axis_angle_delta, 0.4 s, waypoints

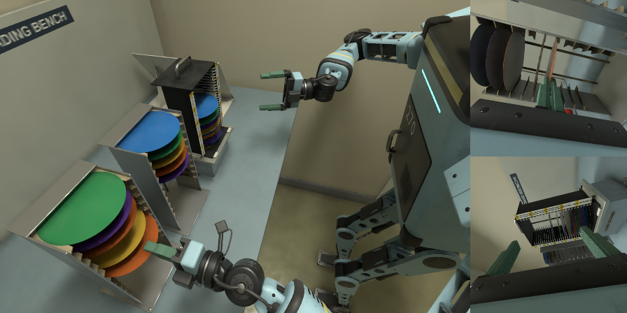R 505 -141 260, 93 37 0, 0 -1 -100, 110. L 612 417 205, 100 -1 0, 0 0 -100, 0. Base. Camera 361 543 694, 24 -64 -73, -95 -31 -4

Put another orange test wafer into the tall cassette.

right position: 0.0 0.0 0.0
left position: -5.7 0.2 0.0; rotation: 0.65 -0.75 -0.10 0.1
